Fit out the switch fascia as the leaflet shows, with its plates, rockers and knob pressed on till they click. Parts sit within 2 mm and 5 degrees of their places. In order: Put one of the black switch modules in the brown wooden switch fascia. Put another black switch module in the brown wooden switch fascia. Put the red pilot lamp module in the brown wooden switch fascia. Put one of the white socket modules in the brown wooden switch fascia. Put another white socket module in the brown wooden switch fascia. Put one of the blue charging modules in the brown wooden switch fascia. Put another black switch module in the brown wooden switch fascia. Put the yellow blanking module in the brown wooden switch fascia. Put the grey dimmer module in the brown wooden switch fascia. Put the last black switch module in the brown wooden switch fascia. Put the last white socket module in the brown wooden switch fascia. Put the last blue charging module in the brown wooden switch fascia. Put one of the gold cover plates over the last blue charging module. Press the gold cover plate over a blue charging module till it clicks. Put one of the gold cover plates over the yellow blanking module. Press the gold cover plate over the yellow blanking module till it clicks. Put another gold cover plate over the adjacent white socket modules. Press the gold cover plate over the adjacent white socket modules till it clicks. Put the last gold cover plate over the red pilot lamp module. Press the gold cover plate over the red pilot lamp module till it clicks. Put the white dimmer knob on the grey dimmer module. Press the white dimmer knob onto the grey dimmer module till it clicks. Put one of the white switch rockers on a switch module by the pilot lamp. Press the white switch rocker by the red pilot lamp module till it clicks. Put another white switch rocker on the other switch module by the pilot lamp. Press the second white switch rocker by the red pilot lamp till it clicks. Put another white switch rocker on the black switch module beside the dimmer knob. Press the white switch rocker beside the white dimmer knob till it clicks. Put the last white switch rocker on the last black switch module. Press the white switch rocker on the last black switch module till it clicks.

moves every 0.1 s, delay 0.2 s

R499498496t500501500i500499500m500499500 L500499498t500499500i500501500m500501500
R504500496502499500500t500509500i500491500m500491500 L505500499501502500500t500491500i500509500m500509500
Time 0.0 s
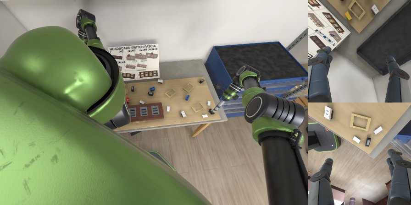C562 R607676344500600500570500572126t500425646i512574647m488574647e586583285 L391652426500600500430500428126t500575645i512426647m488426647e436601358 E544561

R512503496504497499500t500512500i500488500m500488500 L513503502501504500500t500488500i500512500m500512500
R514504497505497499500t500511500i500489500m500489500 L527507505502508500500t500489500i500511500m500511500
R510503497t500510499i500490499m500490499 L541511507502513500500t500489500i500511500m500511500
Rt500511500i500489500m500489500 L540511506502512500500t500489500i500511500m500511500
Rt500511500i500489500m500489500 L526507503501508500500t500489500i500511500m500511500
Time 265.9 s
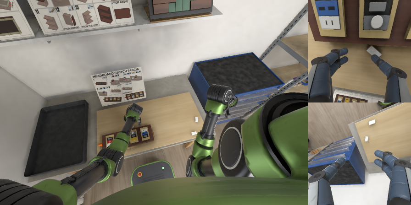C559 R593657335515597520401515502070t500456645i512543647m488543646e549656256 L460736342514599503402515485055t500537646i512465647m488465647e450650264 E486559

L500509499
L500508499
L501505501
L501502505
L502501507
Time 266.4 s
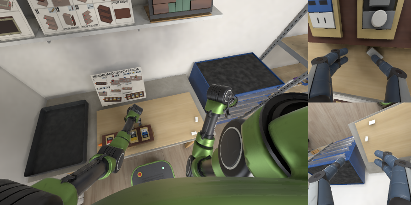C559 R593657335515597520401515502070t500456645i512543647m488543646e549656256 L460741342514599502402515484055t500537646i512465647m488465647e450648267 E486559

L502501508
L502501508t500501500
L502501508
L502500508
L502500508t500501500
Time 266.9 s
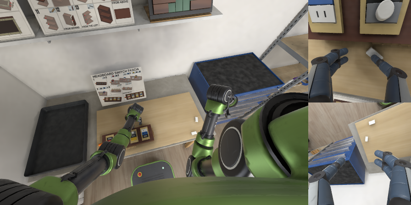C559 R593657335515597520401515502070t500456645i512543647m488543646e549656256 L460741345514599502402514484054t500536646i512465647m488465647e451647271 E486559

L502500508
L502500507501500499500
L501500505
hold
L500495500
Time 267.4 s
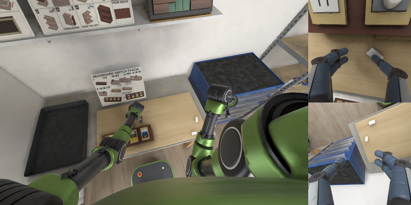C559 R593657335515597520401515502070t500456645i512543647m488543646e549656256 L461741349514599502402514484055t500537645i512465647m488465647e452644275 E486559

L499490499500502500500
L497486498500508502500
L493486498500516504500t500499500
L488490497500524506500
L484495496500530507500
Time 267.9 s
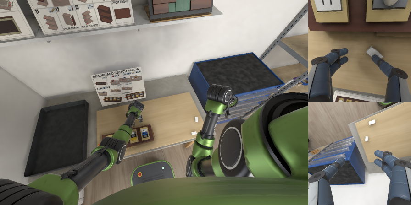C559 R593657334515597520401515502070t500456645i512543647m488543646e549656256 L461739349514599502402514487055t500537645i512465647m488465647e452645274 E486559

L482498496501532508500
L482501496502530507500
L485504496502524506500
L490507497502518504500
L495506498501511503500
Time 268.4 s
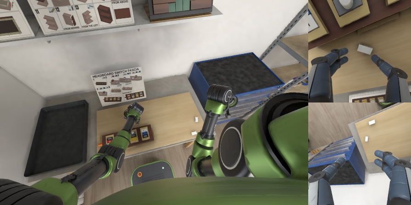C559 R593657334515597520401515502070t500456645i512543647m488543646e549656256 L455736348504600498404504527055t500537645i512465647m488465647e450649266 E486559

L498503499
hold
L500500499501500500500
hold
hold
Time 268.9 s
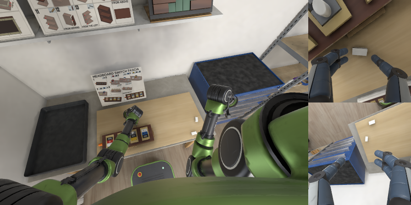C559 R593657335515597520401515502070t500456645i512543647m488543646e549656256 L453738348500600499410500543055t500537645i512465647m488465647e450650263 E486559

hold
hold
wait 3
L499505499
L499512500
L499516500500501500500
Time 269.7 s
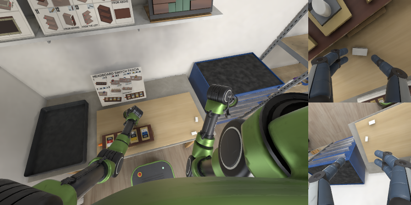C559 R593657335515597520401515502070t500456645i512543647m488543646e549656256 L453739348500600500409500543055t500537645i512465647m488465647e450650263 E486559

L500516499
L500511499
hold
hold
hold
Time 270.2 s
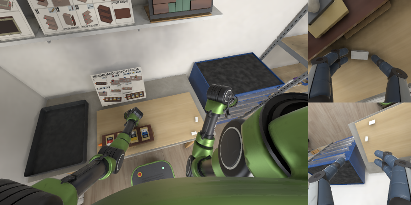C559 R593657335515597520401515502070t500456645i512543647m488543646e549656256 L453745348500600500410500543055t500537645i512465647m488465647e450649266 E486559

Lt500496500i500504500m500504500
Lt500495500i500505500m500505500
Lt500495500i500505500m500505500
Lt500495500i500505500m500505500
Lt500495500i500505500m500505500
Lt500495500i500505500m500505500
Lt500495500i500505500m500505500
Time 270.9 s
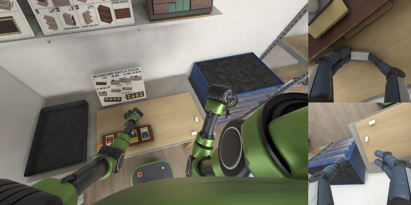C559 R593657335515597520401515502070t500456645i512543647m488543646e549656256 L453745348500600500410500543045t500531645i512470647m488469647e450649266 E486559

Lt500501500i500500499m500502500
Lt500497499i500503499m500502499
Lt500494498i500505499m500504499
hold
hold
